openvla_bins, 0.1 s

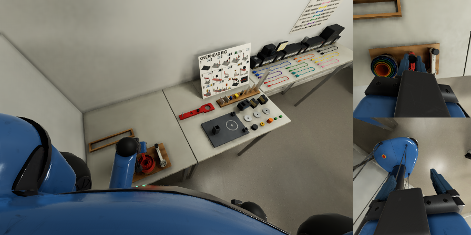R 230 420 626, 0 53 85, 98 18 -11, 94. L -190 164 737, -4 25 97, 99 -12 8, 20. Base. Head 12 58. Camera 839, 0 -53 -85

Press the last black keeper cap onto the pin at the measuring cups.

128 128 128 128 128 128 255 128 128 128 128 128 128 0 128 128 128 128 128
